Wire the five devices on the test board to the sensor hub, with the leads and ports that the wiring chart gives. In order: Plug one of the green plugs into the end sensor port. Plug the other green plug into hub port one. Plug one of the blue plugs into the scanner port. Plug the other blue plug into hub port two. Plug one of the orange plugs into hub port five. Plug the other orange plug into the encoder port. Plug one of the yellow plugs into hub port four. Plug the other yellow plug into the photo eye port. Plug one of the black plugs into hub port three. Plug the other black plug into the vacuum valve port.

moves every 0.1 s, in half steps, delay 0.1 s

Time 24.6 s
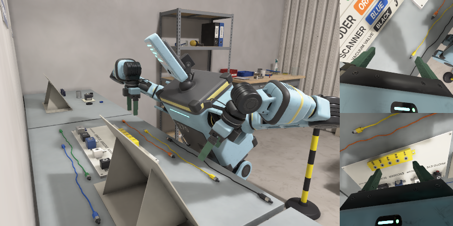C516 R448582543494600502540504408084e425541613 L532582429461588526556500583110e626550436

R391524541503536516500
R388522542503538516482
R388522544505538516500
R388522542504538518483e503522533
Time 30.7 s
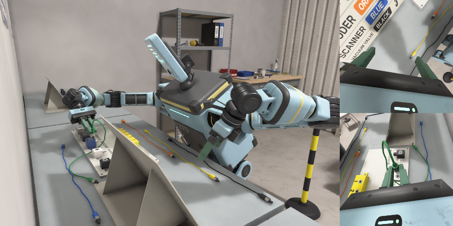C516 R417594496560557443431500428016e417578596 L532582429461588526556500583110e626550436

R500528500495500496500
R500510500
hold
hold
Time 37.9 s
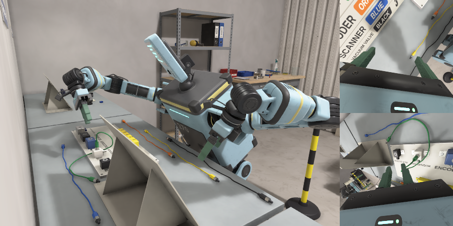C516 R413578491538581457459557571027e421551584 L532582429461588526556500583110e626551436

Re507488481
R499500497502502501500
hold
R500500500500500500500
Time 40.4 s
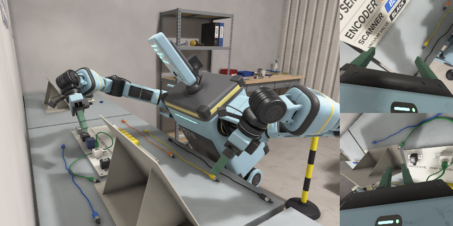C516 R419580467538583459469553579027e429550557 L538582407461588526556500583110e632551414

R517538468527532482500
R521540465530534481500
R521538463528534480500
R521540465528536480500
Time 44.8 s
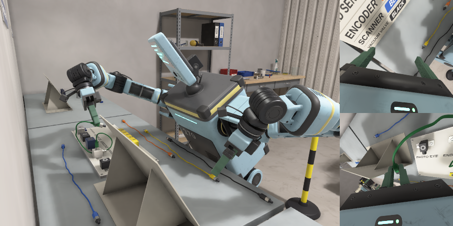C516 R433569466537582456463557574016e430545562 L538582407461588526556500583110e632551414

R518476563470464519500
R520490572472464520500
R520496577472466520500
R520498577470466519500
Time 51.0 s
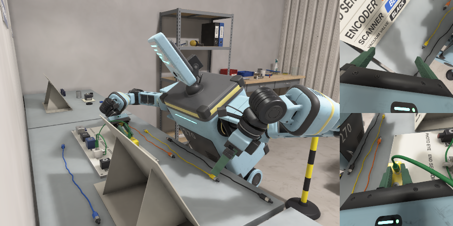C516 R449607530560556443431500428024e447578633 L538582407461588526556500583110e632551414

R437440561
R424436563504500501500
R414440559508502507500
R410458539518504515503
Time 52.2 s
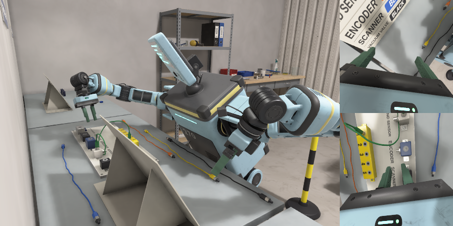C516 R397593539523596482421508439027e429565603 L538582407461588526556500583110e632551414

R419506470541508533500e485444414
R422512473541510533500e490450412
R426518475540510533500e493466411
R433530479540508531500e496488414
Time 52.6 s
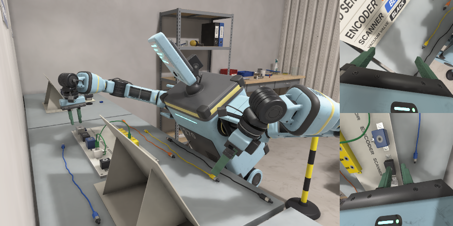C516 R380595534501599512415507447027e426555583 L538582407461588526556500583110e632551413

R441544480542508531500
R451558483538508530500
R463570485533506526500
R475570492524504521500
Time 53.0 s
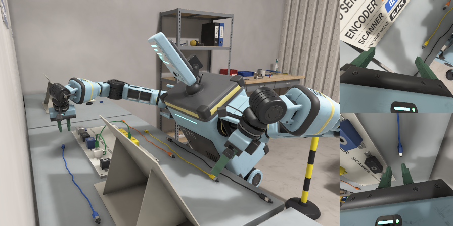C516 R368604530482590540411503454027e426559567 L538582407461588526556500583110e632551413

R491562495514502513500
R499542497506500506500
R500520500
hold
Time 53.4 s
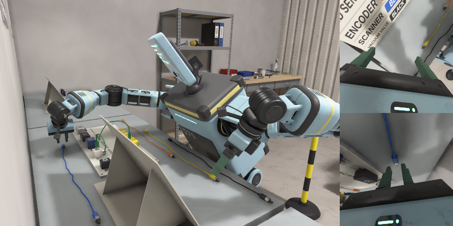C516 R366616529476584549410500456027e425563564 L538582407461588526556500583110e632551413

hold
hold
R499510502500504500500
R497520503500506500500
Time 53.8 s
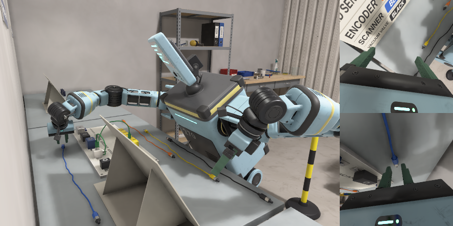C516 R366617530476584549410500457027e425564564 L539582407461588526556500583110e632551413

R497524501500504500500
R500522500
R500518500500502500500
R499514502
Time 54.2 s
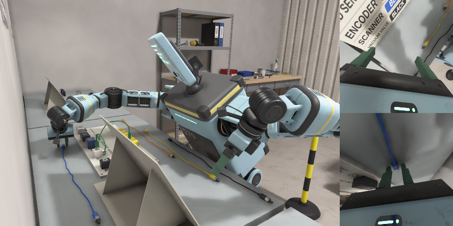C516 R365621530478584550409500459027e425566563 L538582407461588526556500583110e632551413

R500508500
hold
hold
R500502500500500500473
hold
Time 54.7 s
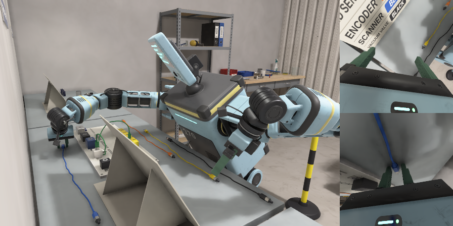C516 R365622530477584550409500459025e425567563 L539582407461588526556500583110e632551413

hold
hold
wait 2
R494476513
R486452529
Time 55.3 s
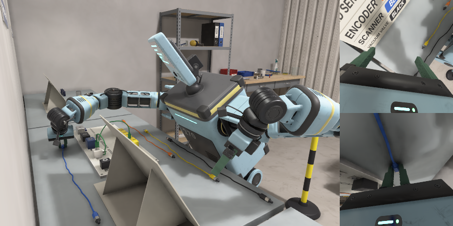C516 R365622530477584550409500459016e425566563 L538582407461588526556500583110e632551413

R472450562500500500500
R458466591
R450480608
R450486610
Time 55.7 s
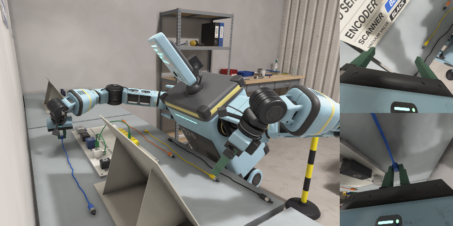C516 R358612546478584550409500459016e425562574 L538582407461588526556500583110e632551413

R450488610
R450488608
R448488609
R450490608497500501500
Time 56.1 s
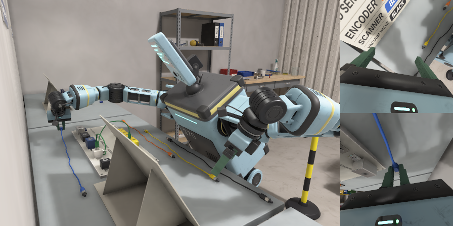C516 R347610570478584550409500459016e425563583 L538582407461588526556500583110e632551413

R462488597490500499500
R480482578479500493500
R508480532468502489500
R535480485458502486500
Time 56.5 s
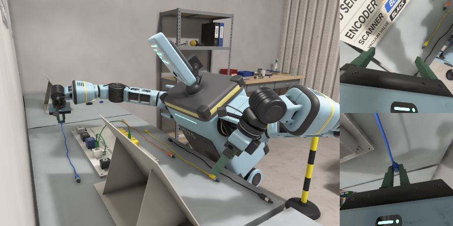C516 R341607589482590540408499460016e426562587 L538582407461588526556500583110e632551413

R550480458455502482500
R556480449453504482500
R559480446453504482500
R559478444453504482500
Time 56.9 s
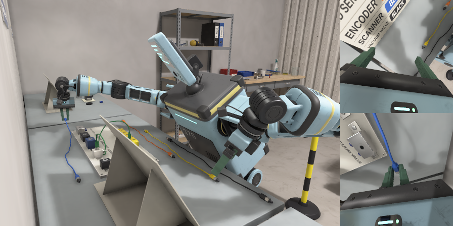C516 R351602580494600508407497463016e428561599 L538582407461588526556500583110e632551413

R559480444454504480500e516506546
R559480444454502480500e515506543
R557480444453502482500
R557480444453504482500
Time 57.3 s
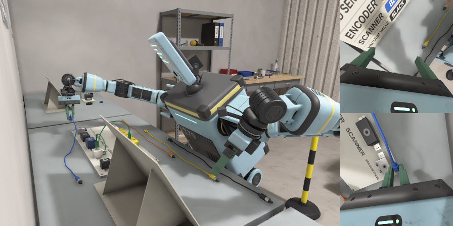C516 R364598568507596473406497465016e432563609 L538582407461588526556500583110e632551413

R559478446454504480500
R558480448454504480500
R556484447453504482500
R554490449453502482500
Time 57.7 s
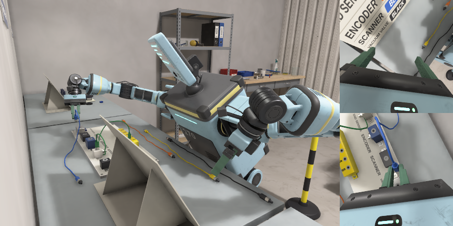C516 R377594557517580442405498469016e437568619 L538582407461588526556500583110e632551413

R546506459459502484500
R534524469467502486500
R519538483476502490500
R506544494487502494500
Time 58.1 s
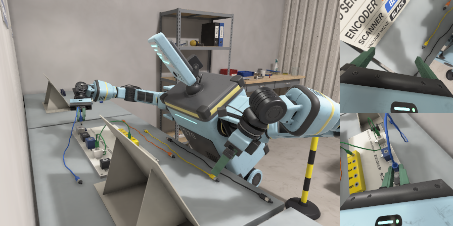C516 R385596548523558422404499471016e441574626 L539582407461588526556500583110e632551413

R501530498
hold
hold
hold
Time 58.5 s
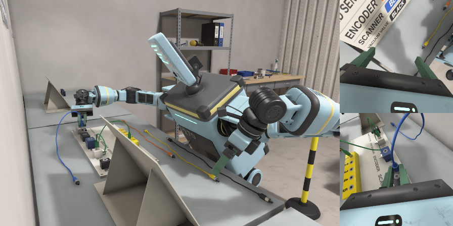C516 R386601548524555420404500472016e442575626 L538582407461588526556500583110e632551413

hold
hold
hold
hold
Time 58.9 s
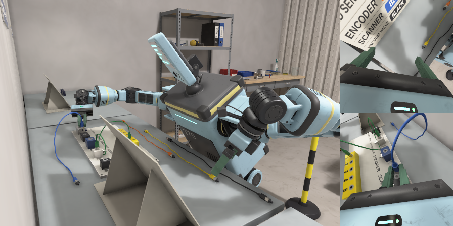C516 R386601548524555420404500472016e441575626 L538582407461588526556500583110e632551413

R507508504498500499500
R512518508496500499500
R510520508
R505516504
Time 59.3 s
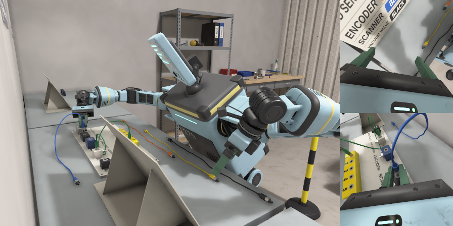C516 R387604549524554419404500472016e443576628 L538582407461588526556500583110e632551413

R502510501
hold
hold
hold
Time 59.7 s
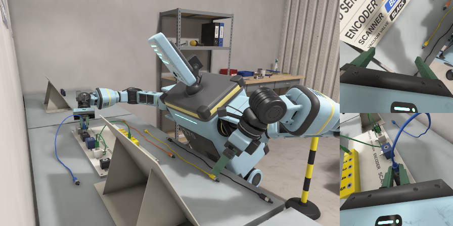C516 R388606549524554419404500472016e443577628 L538582407461588526556500583110e632551413

R500502500
R500504500
R499506502
R499508502
R500510500
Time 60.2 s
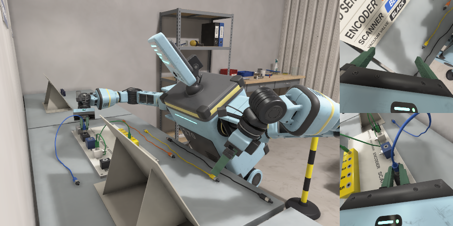C516 R388607550524554419404500471016e443577628 L538582407461588526556500583110e632551413

R500510500
R499512502
R500514500
R500516500
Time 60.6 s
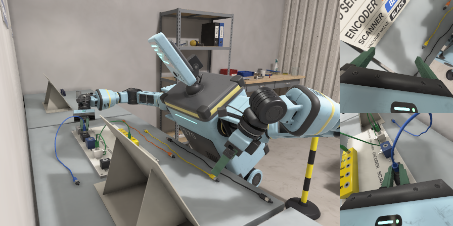C516 R388608549524553419404500472016e443577628 L539582407461588526556500583110e632551413

R500516500
R499518502
R497522501
R498522499
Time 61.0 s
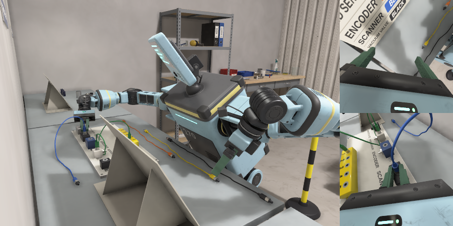C516 R388609549524552418404500471016e443578628 L539582407461588526556500583110e632551413

hold
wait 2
R500510500
R500506500
R500500500
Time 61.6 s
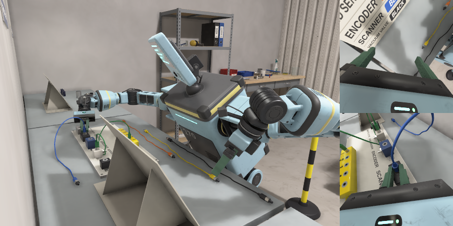C516 R388610549524553419404500471016e443578628 L539582407461588526556500583110e632551413

R500496500
hold
hold
R499496502500500500510
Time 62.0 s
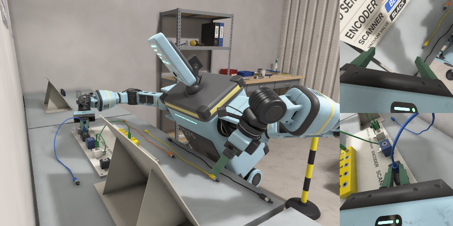C516 R388610549524554419404500471016e443578628 L538582407461588526556500583110e632551413

R499496502500500500508
hold
hold
R495492513e503490503
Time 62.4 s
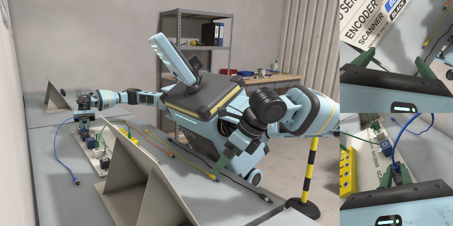C516 R388609550524554419404500472024e443577628 L538582407461588526556500583110e632551413

R489474538
R480456565
R475444586
R473430592501502498500
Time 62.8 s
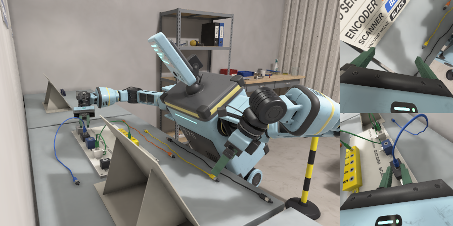C516 R384602560524554419404501472024e444575629 L539582407461588526556500583110e632551413

R475418585502506494500
R484406552506514487503
R498394506512524477500
R509388469515530469500
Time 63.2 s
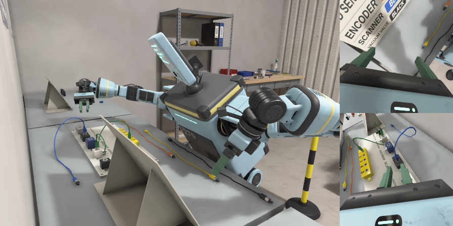C516 R380583575521555419402508480027e443569628 L538582407461588526556500583110e632551413

R512390451515532467500e496460486
R515400444515534467500
R517408438515534467500
R519426426515534467500
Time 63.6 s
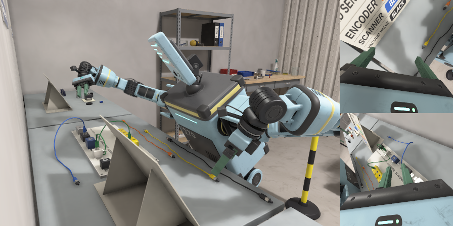C516 R383560564514560421406533508027e441561624 L539582407461588526556500583110e632550413

R524448407515536467500
R526470393515536467500
R529488385515534467500e488470466
R530498381515534467500e486468459
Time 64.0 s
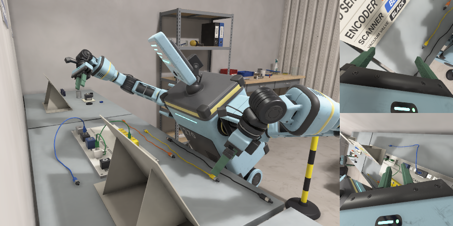C516 R388550543509566426422551536027e437554616 L538582407461588526556500583110e632551413

R532500382514534467500
R530500381514534467500
R530502383515536467500
R532500382515536467500
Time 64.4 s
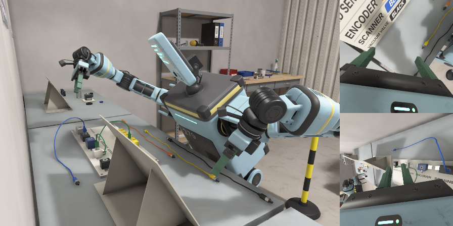C516 R395550516508572431449562560027e433548603 L538582407461588526556500583110e632551413

R532500382515534467500
R532500382515534467500
R530500381515534469500e502460397
R531504384515534469500e509464393
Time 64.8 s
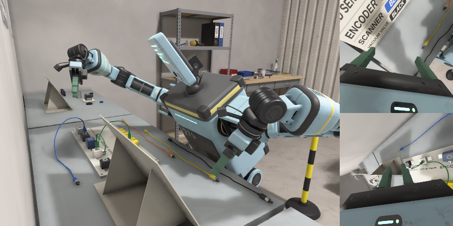C516 R402550490509578439484562577027e431539581 L538582407461588526556500583110e632551413

R533514386515534469500
R528536400515536467500
R522562419515536467500
R513586437515536469500
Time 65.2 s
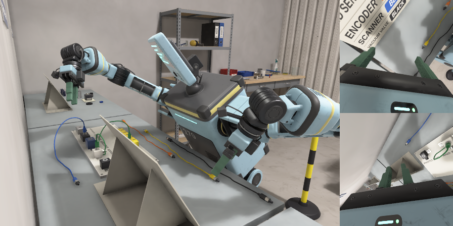C516 R408555467513583445520552583027e434538559 L539582407461588526556500583110e632551413

R511602449515534469500
R511610455515534467500
R511612457515536467500
R510612459515536467500
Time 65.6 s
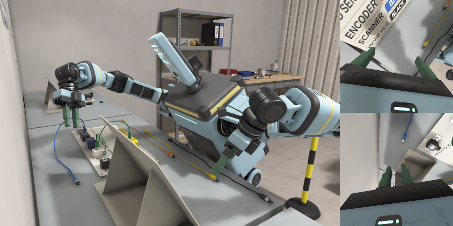C516 R411578455520585451552533578027e432547549 L538582407461588526556500583110e632551413

R512614460515534469500
R510610465514532471500
R507598475511528474500
R503584484509522480500
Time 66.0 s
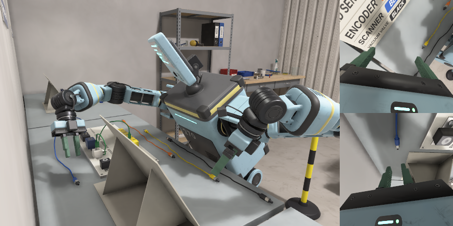C516 R413603447527585454576510564027e432560540 L538582407461588526556500583110e632551413

R500566494506514487500
R501542498504508493500
hold
R500504500
